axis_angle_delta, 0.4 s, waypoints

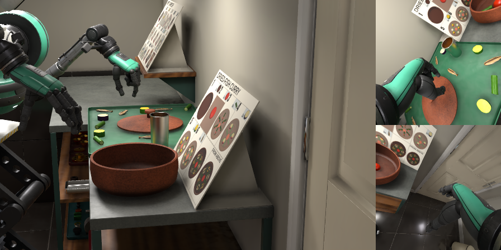R 340 -400 247, 1 0 -100, 100 0 1, 96, tips 15 -12 123, 21 106 124, 4 106 125, -13 107 122, -28 104 102. L 362 347 154, 5 10 -99, -94 33 -1, 17, tips 15 -24 124, 15 -69 125, 6 -43 74, -10 -40 66, -22 -39 59. Base. Camera 736 -1566 582, -9 96 -27, 100 9 0

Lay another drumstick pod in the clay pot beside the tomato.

right position: 0.0 0.0 0.0; rotation: -0.87 -0.45 -0.22 0.1; thumb: 0.0 0.0 0.0; index: 0.0 0.0 0.0; ring: 0.0 0.0 0.0
left position: -11.8 11.3 -5.5; rotation: -0.21 0.16 0.96 9.3; thumb: 0.0 0.0 0.0; index: 0.0 -0.1 0.0; middle: 0.0 -0.1 -0.1; ring: 0.0 0.0 0.0; little: 0.0 0.1 -0.1
base: 0.0 0.0 0.0
